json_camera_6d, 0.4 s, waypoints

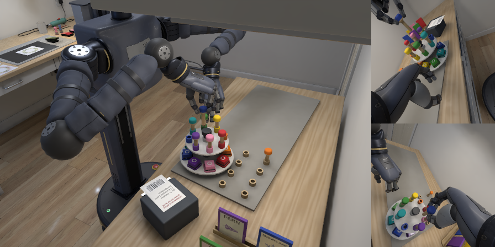R 51 -43 837, 9 81 58, 98 -16 8, 17, tips 15 31 124, 25 63 126, 6 62 124, -10 42 56, -22 42 51. L 88 -32 1088, 4 82 57, -1 -57 82, 41, tips 16 -19 124, 23 -74 125, 6 -75 125, -10 -41 66, -22 -38 59. Base. Camera 1479, -4 -82 -58
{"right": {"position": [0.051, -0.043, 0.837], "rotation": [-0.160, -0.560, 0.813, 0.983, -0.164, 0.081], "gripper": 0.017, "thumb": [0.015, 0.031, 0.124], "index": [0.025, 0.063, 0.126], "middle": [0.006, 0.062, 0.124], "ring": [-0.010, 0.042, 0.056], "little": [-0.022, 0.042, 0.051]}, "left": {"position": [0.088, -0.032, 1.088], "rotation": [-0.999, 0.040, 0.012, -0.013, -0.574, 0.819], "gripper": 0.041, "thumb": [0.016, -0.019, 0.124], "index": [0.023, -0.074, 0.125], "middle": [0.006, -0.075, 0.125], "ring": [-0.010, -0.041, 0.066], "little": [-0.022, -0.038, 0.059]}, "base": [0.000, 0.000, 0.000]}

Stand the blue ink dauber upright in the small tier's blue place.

{"right": {"position": [0.007, -0.035, 0.860], "rotation": [-0.162, -0.563, 0.810, 0.983, -0.159, 0.086], "gripper": 0.002, "thumb": [0.017, 0.048, 0.119], "index": [0.023, 0.052, 0.123], "middle": [0.006, 0.056, 0.122], "ring": [-0.010, 0.042, 0.057], "little": [-0.021, 0.042, 0.051]}, "left": {"position": [0.088, -0.032, 1.089], "rotation": [-0.999, 0.040, 0.012, -0.013, -0.574, 0.819], "gripper": 0.041, "thumb": [0.015, -0.019, 0.124], "index": [0.023, -0.074, 0.125], "middle": [0.006, -0.075, 0.125], "ring": [-0.010, -0.041, 0.066], "little": [-0.021, -0.038, 0.059]}, "base": [0.000, 0.000, 0.000]}
